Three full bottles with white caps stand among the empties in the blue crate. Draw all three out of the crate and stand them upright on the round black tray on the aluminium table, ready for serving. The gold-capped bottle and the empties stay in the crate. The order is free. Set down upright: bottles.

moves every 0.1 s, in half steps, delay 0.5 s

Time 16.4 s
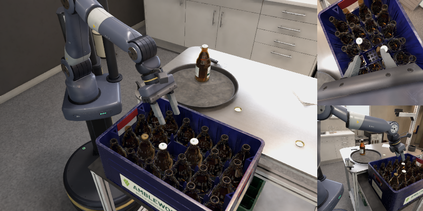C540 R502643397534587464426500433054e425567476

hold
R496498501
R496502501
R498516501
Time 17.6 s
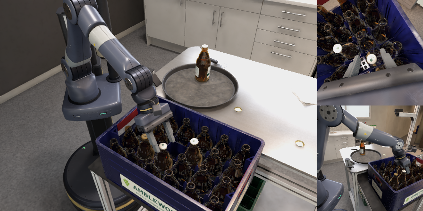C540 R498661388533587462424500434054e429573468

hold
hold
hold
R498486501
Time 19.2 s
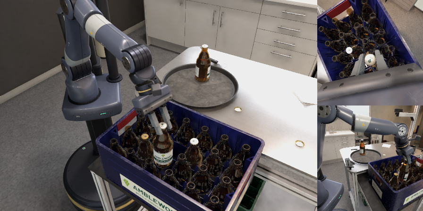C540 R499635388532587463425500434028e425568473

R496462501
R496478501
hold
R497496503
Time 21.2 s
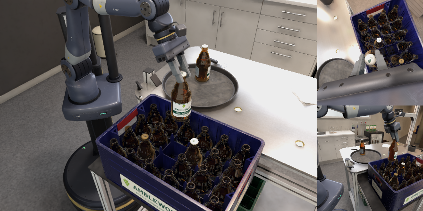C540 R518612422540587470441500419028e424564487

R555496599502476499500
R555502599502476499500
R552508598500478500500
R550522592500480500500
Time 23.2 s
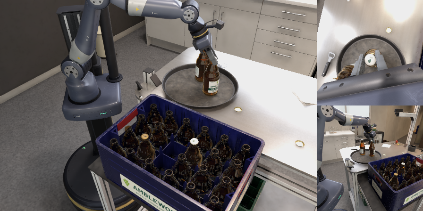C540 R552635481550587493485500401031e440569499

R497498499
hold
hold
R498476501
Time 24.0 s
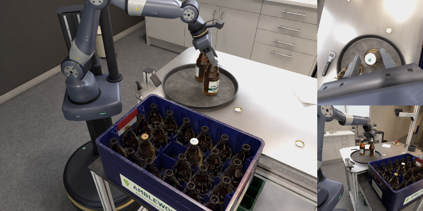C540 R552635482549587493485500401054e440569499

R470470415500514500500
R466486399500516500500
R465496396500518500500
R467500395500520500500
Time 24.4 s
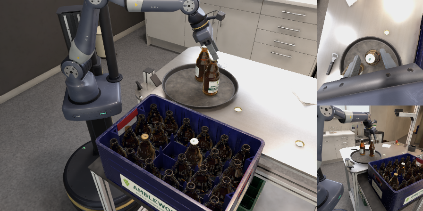C540 R551623478549587491483500402054e439568498

R466502393498520501500
R465506396498520501500
R465512396500522500500
R465520396499524498500
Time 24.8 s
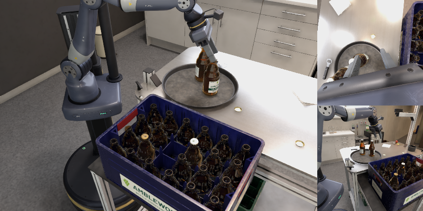C540 R545619458548587486471501404054e436568492

R466530399497522499500
R465540402498520501500
R469548407500520500500
R470556415500518500500
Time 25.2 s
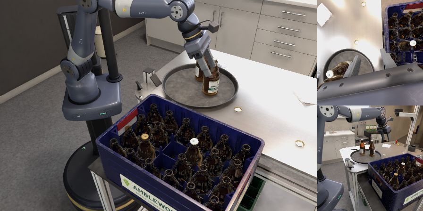C540 R538621434545587479457501410054e436569485

R473564421500516500500
R473574427500514500500
R478574440497512499500
R482562455
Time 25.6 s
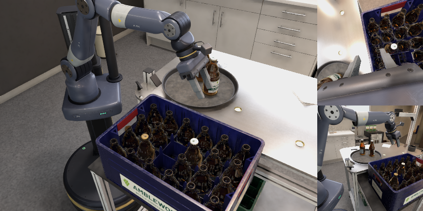C540 R531630413541587472443500418054e437572477

R489544472
R493518488500500500500
R495506498
hold
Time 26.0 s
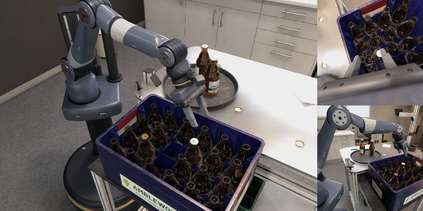C540 R526645397538587468435500424054e440577469

hold
hold
hold
R499498503
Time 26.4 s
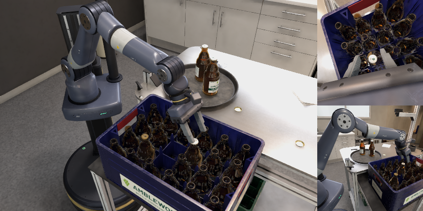C540 R525652393538587467434500425054e441580466

hold
R499498503
hold
hold
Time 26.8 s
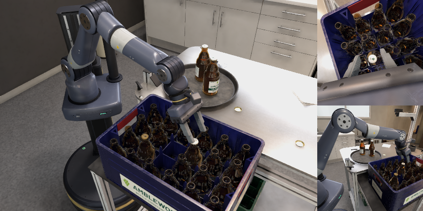C540 R525652393538587467434500425054e441580466

R497514503
R497534503
R497546503
R496544501500500500460
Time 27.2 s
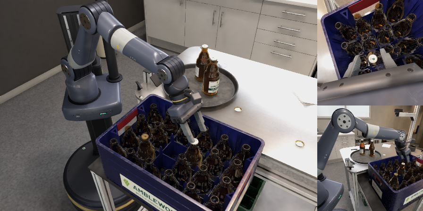C540 R525652393538587467434500425054e441580466

R496534501500500500460
R496522501500500500460
R498508501500500500460
hold
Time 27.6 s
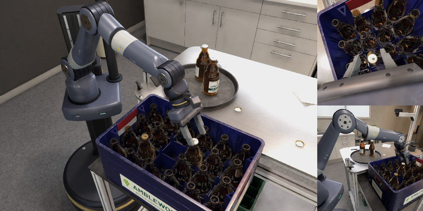C540 R525658393537587467434500425054e442581466

hold
hold
R499488503
R499474503
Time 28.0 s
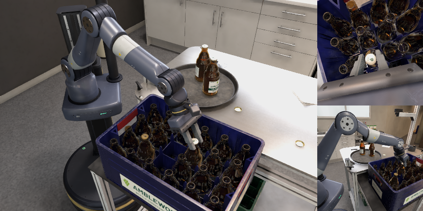C540 R525663393537587467434500425028e443582465

R498452501
R496434501
R496414501
R496404501
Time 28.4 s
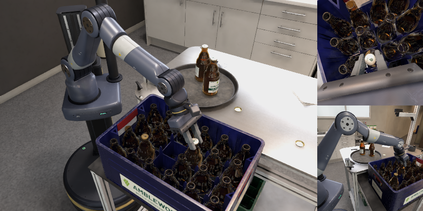C540 R525663393537587468434500425028e443582465

R497398503
R497396503
R498396501
R498402501
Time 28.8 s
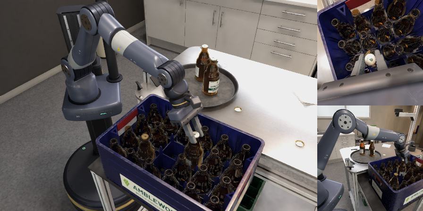C540 R525651393537587468434500425028e441579467

R496412501
R497426503
R497444503
R496462501
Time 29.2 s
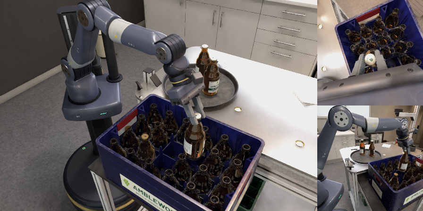C540 R525627393537587468434500425028e439577468

R496478501
hold
hold
hold
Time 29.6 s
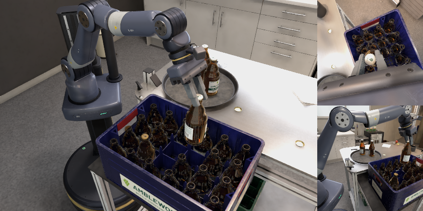C540 R525614393537587468434500425028e440578467

hold
R497494520499498498500
R497494542499496498500
R497494568500492500500
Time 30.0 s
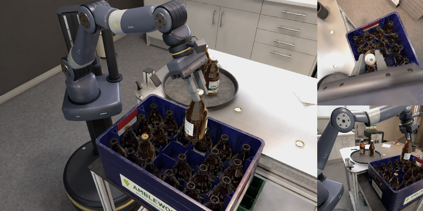C540 R525612393537587468434500425028e440579467

R497494585500490500500
R497494600500486500500
R497494607500482500500
R497496605500480500500
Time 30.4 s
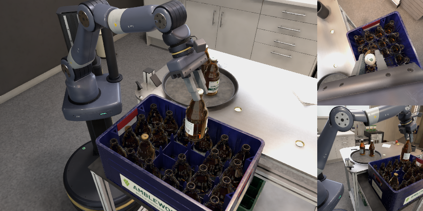C540 R525612397538587468435500424028e439576470

R498496608500480500500
R497494607502480499500
R498494608502478499500
R499494606500476500500
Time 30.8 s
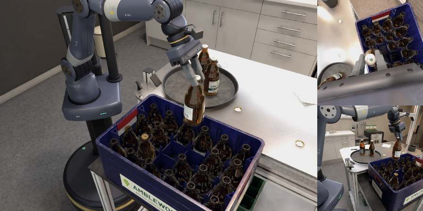C540 R525612417541587472443500418028e431568482

R499496604500476500500
R497498605500478500500
R497498605500480500500
R499504606502480499500
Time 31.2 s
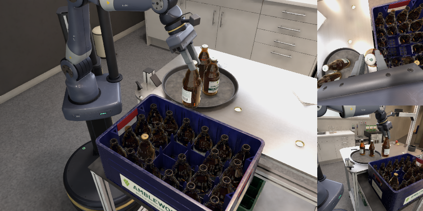C540 R525612441545587479457500410028e423563492

R498512602502480499500
R497528596500482500500
R497540585500486500500
R497554564502490499500
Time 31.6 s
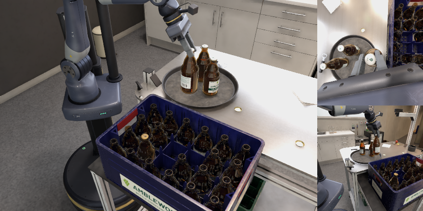C540 R526613464548587486472499404028e417560499

R497562542502492499500
R496560523
R497550510
R496532501
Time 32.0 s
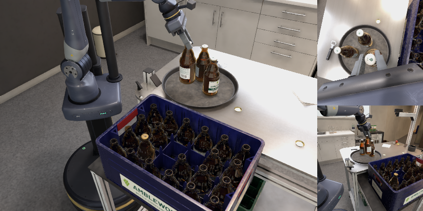C540 R526619484549587492485500401028e413559503

R497520499
R497506499
hold
hold
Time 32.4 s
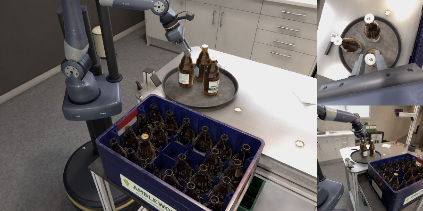C540 R526632491550587494488500401028e415560503

R496504501500500500518
hold
hold
hold
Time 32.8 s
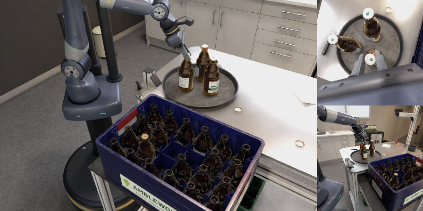C540 R526635490550586494488500401028e415560503

R497496499
R488482498
R477462501500500500523
R465438503
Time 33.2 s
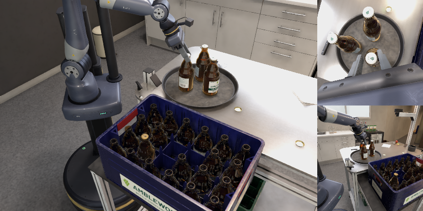C540 R526636491550586494488500401046e415560503

R457424504500500500537
R451416507
R453418506500500500534
R463436504
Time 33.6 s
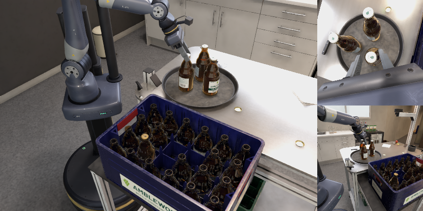C540 R522630491550587494488500401052e412559504

R475454501
R487478501
R494492500
hold
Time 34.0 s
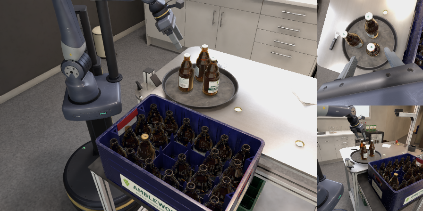C540 R513613492550586494488500401088e400558505

hold
hold
hold
R499500496
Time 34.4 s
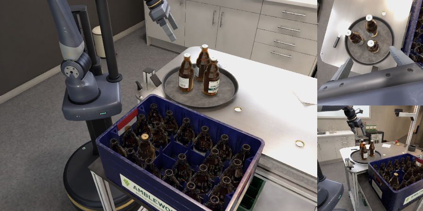C540 R511609492550586494488500401099e397558506

hold
hold
hold
hold
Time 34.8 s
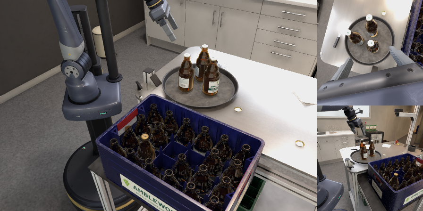C540 R511609492550586494488500401099e397558506

hold
hold
hold
hold
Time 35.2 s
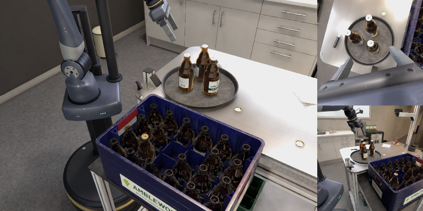C540 R511609492550586494488500401099e397558506

hold
hold
hold
hold
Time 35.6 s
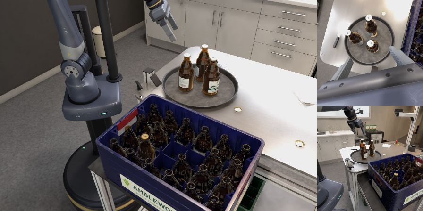C540 R511609492550586494488500401099e397558506

hold
hold
hold
hold
